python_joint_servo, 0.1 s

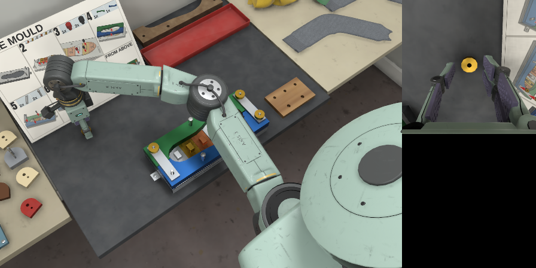R joints 14 98 -85 67 -84 98 -28, 819 216 39, 0 0 -100, 99 -14 0, 48. Torso joints 580. Base. Camera 143 312 1038, 39 -31 -87, -60 -80 2
arm.servo_j([0.239, 1.714, -1.485, 1.164, -1.472, 1.707, -0.488])
arm.gripper.move(0.048)
torso.move(0.580)
base.move(0.000, 0.000, 0.000)

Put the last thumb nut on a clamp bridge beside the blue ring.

arm.servo_j([0.246, 1.697, -1.498, 1.180, -1.483, 1.686, -0.473])
